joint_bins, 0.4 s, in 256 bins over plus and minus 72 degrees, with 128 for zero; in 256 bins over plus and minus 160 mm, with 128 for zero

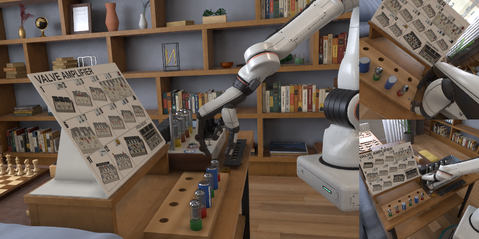R joints -12 -16 138 -48 37 52, 492 36 873, 0 0 -100, 93 -36 0, 22, tips 22 35 177, 22 96 178, 9 62 106, -14 57 94, -30 55 85. Torso joints 377. Base. Camera 700 1028 1178, -10 -98 -20, -99 12 -6

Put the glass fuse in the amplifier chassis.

128 132 131 123 122 137 15 128 133 128 128 125 128 128 128 128 128 128 128 128 128 128 128 128 128 128
